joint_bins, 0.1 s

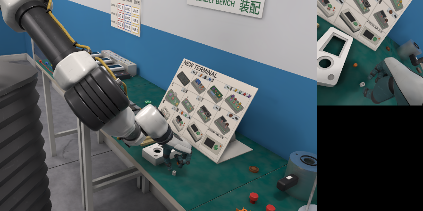R joints -42 52 97 -2 -42 92, 235 -544 34, 0 0 -100, 64 -77 0, 11, tips 15 28 124, 15 65 125, 6 43 74, -10 40 66, -21 39 60. Torso joints 458. Base. Camera -598 -696 625, 88 23 -41, 28 -96 5

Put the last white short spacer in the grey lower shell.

130 126 127 128 128 125 29 128 128 128 128 128 128 128 128 128 128 128 128 128 128 128 128 128 128 128
